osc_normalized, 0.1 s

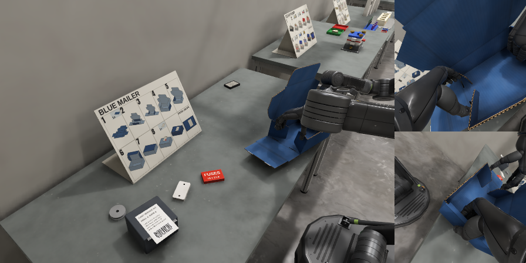R 384 -120 810, 0 -10 -100, -2 100 -10, 3, tips 15 32 125, 19 52 121, 3 49 115, -11 44 113, -28 63 110. L 435 95 881, -1 1 -100, -97 25 1, 80, tips 14 0 125, 21 -95 126, 4 -95 125, -13 -96 122, -28 -96 107. Base. Camera 197 1049 1550, 48 -64 -60, -79 -61 1

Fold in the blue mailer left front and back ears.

[0.000, 0.000, 0.000, 0.000, 0.000, 0.000, 0.99, 0.000, 0.000, 0.000, 0.000, 0.000, 0.000, 0.000, 0.000, 0.000, 0.000, 0.000, 0.000, 0.000, 0.000, 0.000, -0.061, -0.047, 0.037, -0.013, -0.021, -0.024, -0.65, 0.000, 0.000, 0.000, 0.000, 0.000, 0.000, 0.000, 0.000, 0.000, 0.000, 0.000, 0.000, 0.000, 0.000, 0.000, 0.000, 0.000, 0.000]
